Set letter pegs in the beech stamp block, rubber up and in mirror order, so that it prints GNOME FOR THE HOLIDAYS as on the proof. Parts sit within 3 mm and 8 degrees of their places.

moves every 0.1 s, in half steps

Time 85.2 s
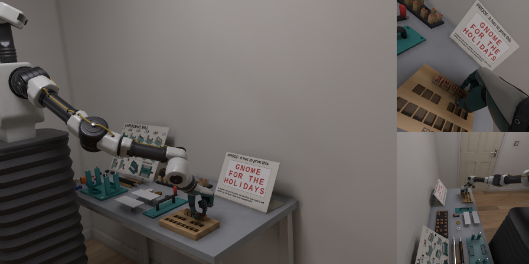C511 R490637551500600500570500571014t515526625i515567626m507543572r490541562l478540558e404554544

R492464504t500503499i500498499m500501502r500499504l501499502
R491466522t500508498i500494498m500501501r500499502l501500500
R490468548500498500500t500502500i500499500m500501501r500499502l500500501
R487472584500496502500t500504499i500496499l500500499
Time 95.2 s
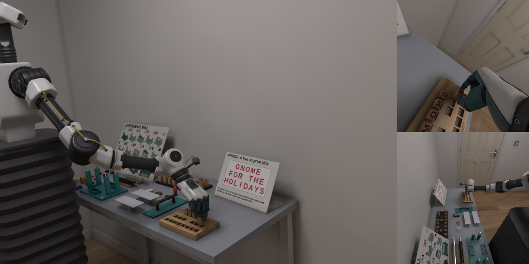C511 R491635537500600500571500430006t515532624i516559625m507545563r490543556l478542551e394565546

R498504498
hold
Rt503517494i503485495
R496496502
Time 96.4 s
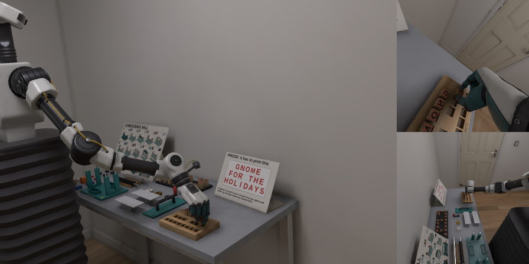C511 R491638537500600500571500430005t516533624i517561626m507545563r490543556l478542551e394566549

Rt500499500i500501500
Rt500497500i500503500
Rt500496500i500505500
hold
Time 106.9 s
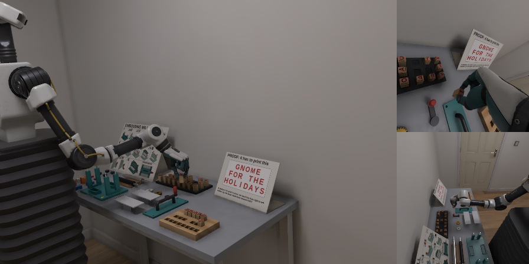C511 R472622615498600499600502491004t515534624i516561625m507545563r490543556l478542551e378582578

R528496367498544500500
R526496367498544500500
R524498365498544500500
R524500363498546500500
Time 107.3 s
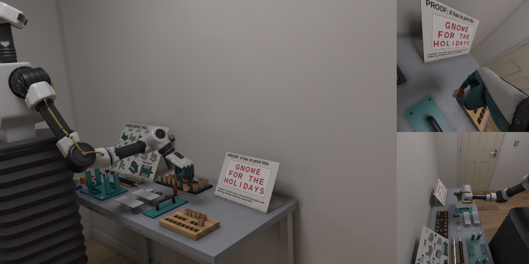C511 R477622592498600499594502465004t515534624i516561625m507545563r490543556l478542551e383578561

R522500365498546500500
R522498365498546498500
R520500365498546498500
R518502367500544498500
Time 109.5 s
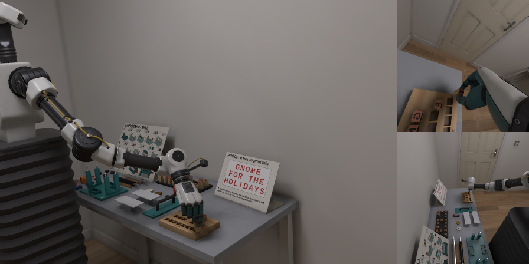C511 R487633524500600500542500409004t515534624i516561625m507545563r490543556l478542551e397563546

hold
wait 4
R498474500
R496456504
R493448516498494500500
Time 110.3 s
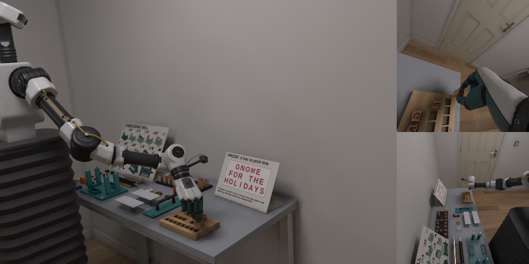C511 R487628524500600500542500409004t515534624i516561625m507545563r490543556l478542551e396561543

R485460536500488500500
R474472567500478500500
R463486595500468502500
R452496611500462502500
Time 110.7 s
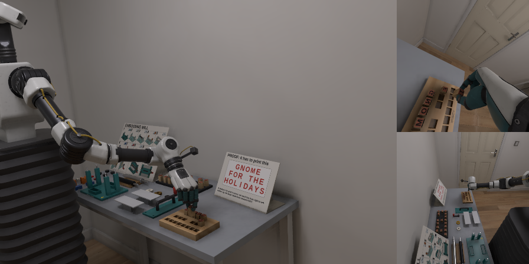C511 R483624535500600499554499416004t515534624i516561625m507545563r490543556l478542551e391561535

R451506606500462500500
R459516583502470500500
R474526555502480500500
R487534528
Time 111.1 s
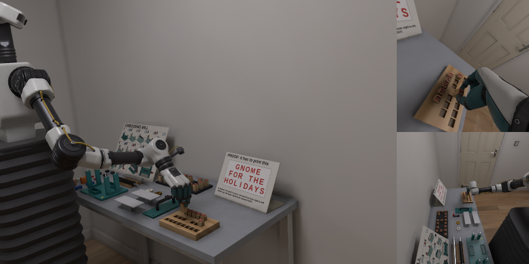C511 R475628552500600500571500429004t515534624i516561625m507545563r490543556l478542551e384566535

R494538512502496500500
R498526504
hold
hold
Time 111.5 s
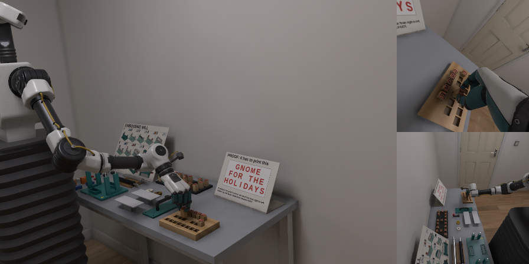C511 R475632553500600500571500430004t515534624i516561625m507545563r490543556l478542551e383569539

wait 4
R500498500
R502498500
hold
hold
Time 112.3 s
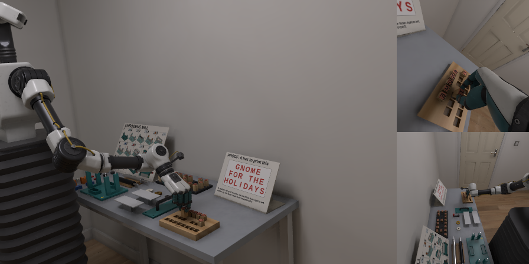C511 R475632553500600500571500430004t515534624i516561625m507545563r490543556l478542551e383569539

hold
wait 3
R496504502
R494512504
R496512502
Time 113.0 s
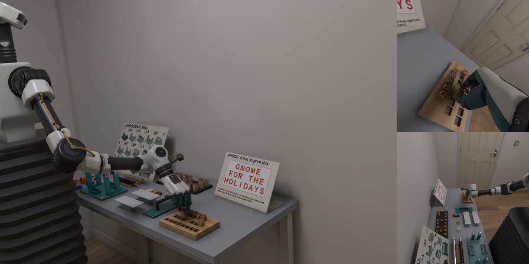C511 R475634553500600501571500430004t515534624i516561625m507545563r490543556l478542551e382570540

R498508498
R500506498
R498506498
hold
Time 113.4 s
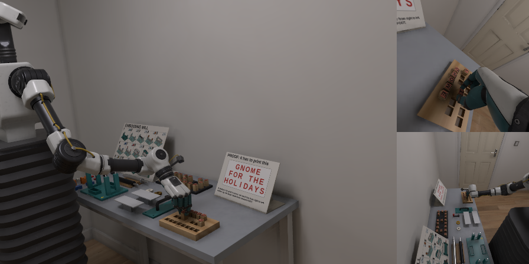C511 R475636552500600501571500430004t515534624i516561625m507545563r490543556l478542551e382571541

hold
hold
hold
hold
R498504502
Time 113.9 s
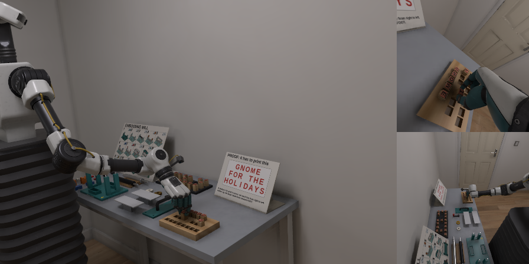C511 R475636552500600501571500430004t515534624i516561625m507545563r490543556l478542551e382571540

R498510502
R498514504
R498510504t502513496i502487496
R498504502t500505499i500496499
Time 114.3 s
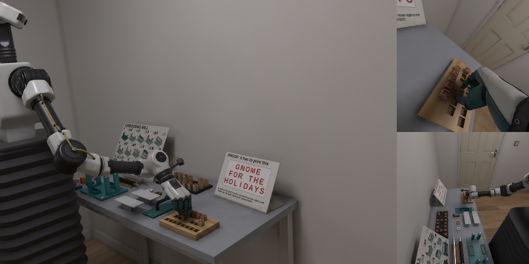C511 R475639552500600500571500430004t515534625i516561625m507545563r490543556l478542551e382572542

Rt500499500i500501500
Rt500497500i500503500
Rt500495500i500505500
hold
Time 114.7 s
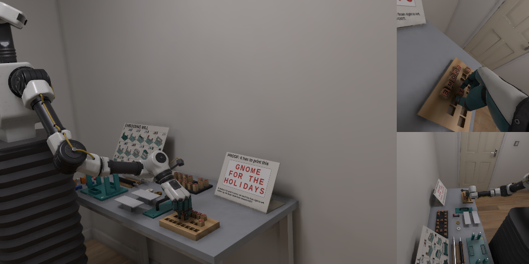C511 R475639552500600500571500430009t515530625i516565625m507545563r490543556l478542551e382572543

Rt500496500i500501500m500499503r500499502l500499501
Ri499500500m500499507r500496504l501498505
Rm500498507r500499505l500499503
R498486502m500500503r500499503l501499505
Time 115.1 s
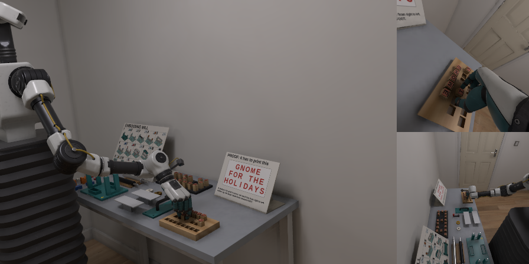C511 R475639552500600500571500430013t515527625i515567625m507543569r490540560l478540554e382572543

R500476502m500500502r500501504l501499504
R500468502m500500502
R500466504498498500500t500502500m499500505r500499504l500499503
R497466518498492502500t500507499i500495499m499500503l500500501
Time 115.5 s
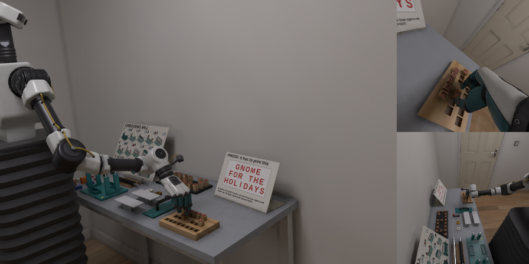C511 R475634553500600500571500430013t515527625i515567625m507543572r490541564l479539559e382570540

R497468542498482502500t500502500i500499500m500501502l500500501
R496470578498466502500t501506499i501494499m500501500l500500499
R495476610496452504500t500498500i500500501m500501501l501500500
R492480630494444504500m500500501
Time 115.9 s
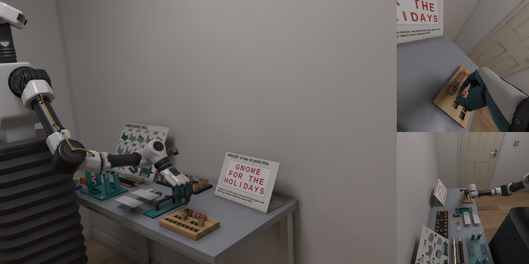C511 R474629565499600498584500446006t515532624i516563625m506544574r490540566l479539559e381572543

R490482638494440504500l500500501
R490486640494438502500
R490488638494438502500
R488492638494438500500
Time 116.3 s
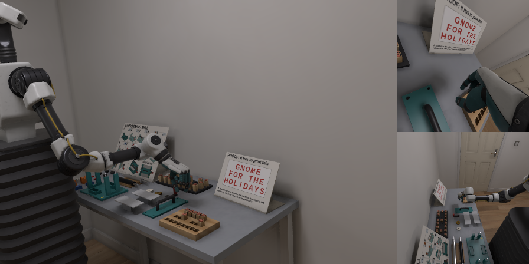C511 R472627592499600493599500484010t515529624i515565626m506544574r490540566l479539560e379580558

R486496636494438500500
R484500636494438500500
R482502639494438498500
R482504637496438498500
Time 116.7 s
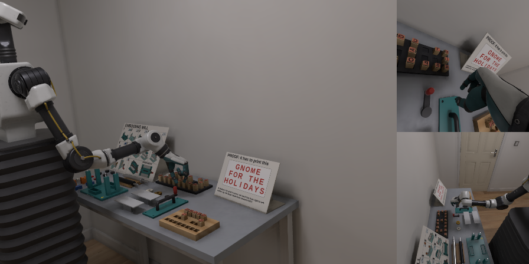C511 R470627615502599489598500520010t515529624i515565626m506544574r490540566l479539560e376583576

R482508635496438498500
R482512631494440496500
R482518623494444496500
R485520596496458496500
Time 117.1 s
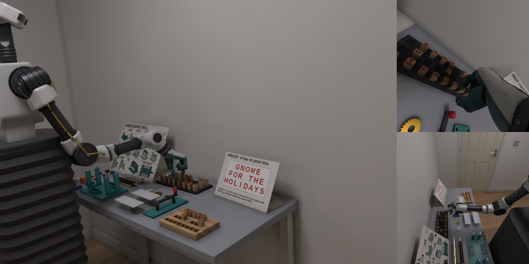C511 R467630644510599487579500561010t515529624i515565626m506544574r490540566l479539560e376582594

R490520564498472498500
R493520530500484498500
R498514510
hold
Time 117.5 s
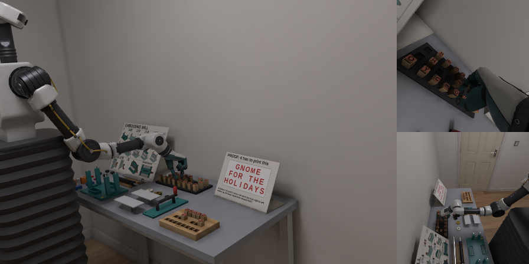C511 R466634653513598487570500571010t515529624i515565626m506544574r490540566l479539560e376580599

hold
hold
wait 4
R496496498
hold
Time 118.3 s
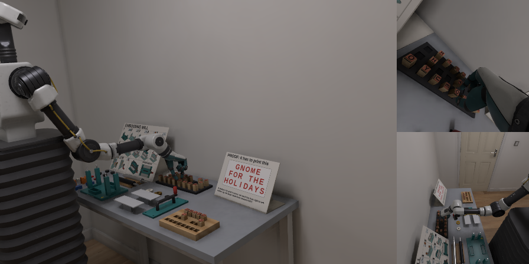C511 R466634653513598488570500571010t515529624i515565626m506544574r490540566l479539560e376580599

hold
hold
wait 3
R498506504
R500514508
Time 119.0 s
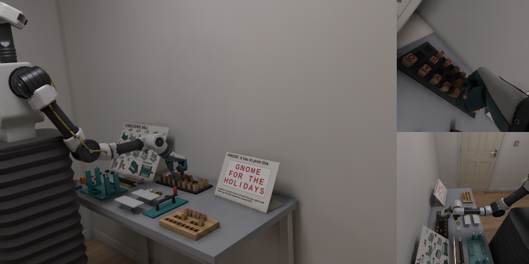C511 R466635653513598488570500571010t515529624i515565626m506544574r490540566l479539560e376580599

R500520506
R500518504
R498514500
R498506500t500505500i500493499
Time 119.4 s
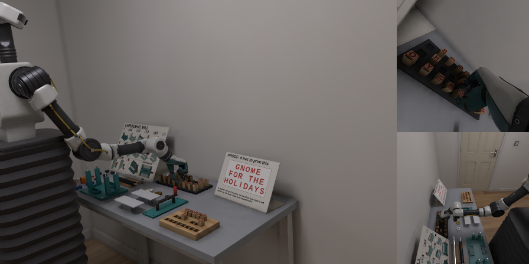C511 R466639653513598488570500571010t515529624i515564626m506544574r490540566l479539560e377579600

hold
Rt500505500i501494500
Rt501504499i501496499l500500499
Rt501510497i502489496m500500497r500501498l500500498
